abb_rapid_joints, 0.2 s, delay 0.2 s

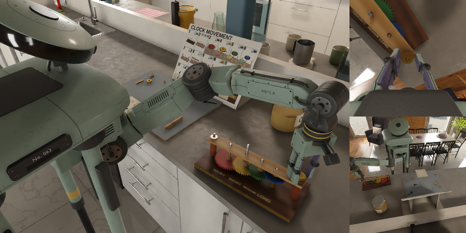R joints 29 118 92 66 -117 -100 -147, 480 -536 126, 0 0 -100, 78 -63 0, 37. Torso joints 616. Base. Camera -116 -616 719, 59 54 -60, 65 -76 -5
MoveAbsJ [28.8,118.3,91.8,65.5,-116.8,-100.1,-147.1], vmax, fine, tool0;
g_MoveTo 36.7;
Set_torso [616.0];
Set_base [0.0,0.0,0.0];

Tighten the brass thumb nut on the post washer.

MoveAbsJ [28.9,118.4,91.8,65.4,-116.9,-100.2,-148.2], vmax, fine, tool0;
g_MoveTo 0.0;
